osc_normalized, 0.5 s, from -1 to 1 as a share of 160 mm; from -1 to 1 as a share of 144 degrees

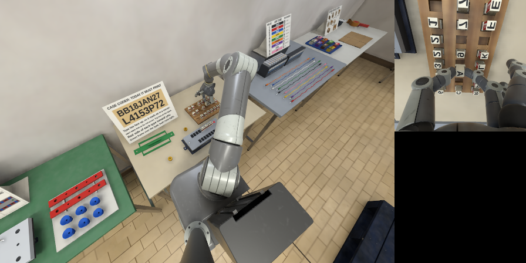R 635 -334 83, 1 0 -100, 99 13 1, 15, tips 0 -20 175, 30 107 169, 0 18 177, -30 109 169. Base. Camera 0 122 872, 46 -26 -85, -50 -87 0

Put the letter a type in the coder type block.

[-0.438, 0.413, 0.187, 0.000, 0.000, 0.000, 0.99, 0.000, 0.000, 0.000, 0.000, -0.056, 0.027, 0.000, 0.000, 0.000, 0.000, -0.027, 0.018, 0.000, 0.000, 0.000]
